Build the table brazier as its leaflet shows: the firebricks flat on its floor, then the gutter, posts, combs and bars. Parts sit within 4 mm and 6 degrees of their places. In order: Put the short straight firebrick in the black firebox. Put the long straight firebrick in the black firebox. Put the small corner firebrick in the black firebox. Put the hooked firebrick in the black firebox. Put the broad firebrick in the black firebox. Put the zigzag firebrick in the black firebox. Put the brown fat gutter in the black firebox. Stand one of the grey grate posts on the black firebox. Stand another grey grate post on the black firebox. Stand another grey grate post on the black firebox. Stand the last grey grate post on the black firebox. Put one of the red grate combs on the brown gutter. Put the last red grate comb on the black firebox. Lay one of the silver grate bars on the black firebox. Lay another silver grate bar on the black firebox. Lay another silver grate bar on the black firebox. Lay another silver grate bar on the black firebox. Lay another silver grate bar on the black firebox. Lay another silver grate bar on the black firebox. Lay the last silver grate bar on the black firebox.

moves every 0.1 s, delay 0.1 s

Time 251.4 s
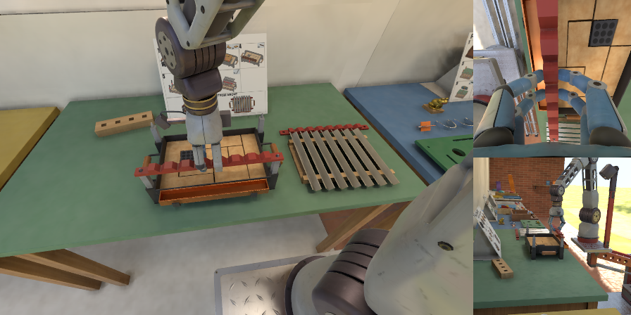C549 R484587326501600496488504599016t518483644i518515644m482515644r482483644e532466272

R500501500
hold
hold
R500499500
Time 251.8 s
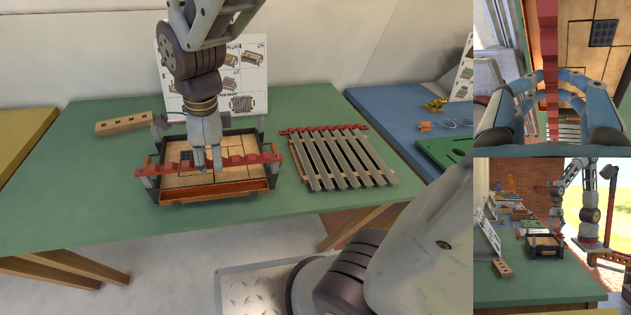C549 R484587326501600496488504599016t518483644i518515644m482515644r482483644e531466272

hold
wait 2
R500499500
hold
hold
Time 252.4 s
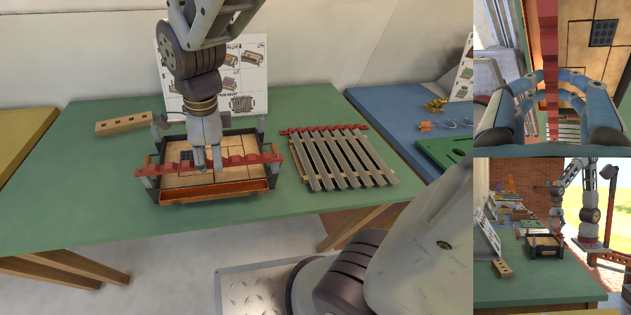C549 R484587326501600496488504599016t518483644i518515644m482515644r482483644e532466272

hold
R500500500t500511495i500482492m500480490r500521490
Rt500503499i500495498m500494498r500507498
Rt500499500i500501500m500500501r500500501
Rm500501500r500499500
hold
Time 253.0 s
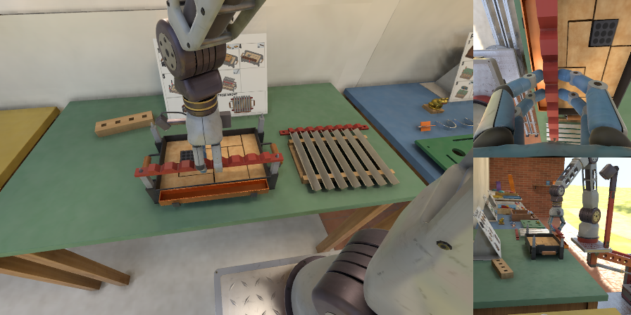C549 R484587326501600496488504599018t518481645i518516644m482516645r482482645e531466272

Rt500499500i500501500m500500499r500500499
Rt500497500i500503500m500502500r500498500
Rt500492501i500510501m500509501r500492501
Ri500510501m500511501r500491501
Rt500495501i500508501m500508501r500493501
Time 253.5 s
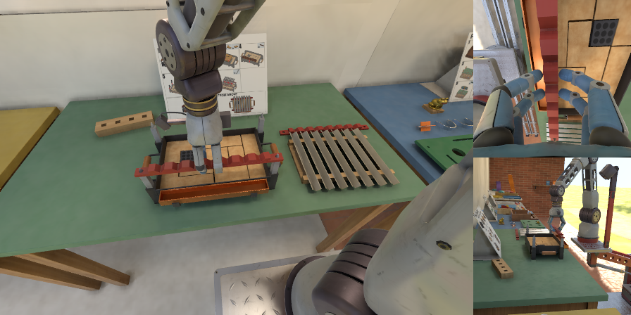C549 R484587326501600496488504599027t518477645i518520644m482520645r482478645e531466272

Ri500504501m500504501
Rt500499501i500502501m500502501
Rr500499501
Ri500501501
hold
Rt500499500
hold
R500499500t500498500i500502500m500502500r500498500
R499496500t500497500i500503500m500503500r500497500
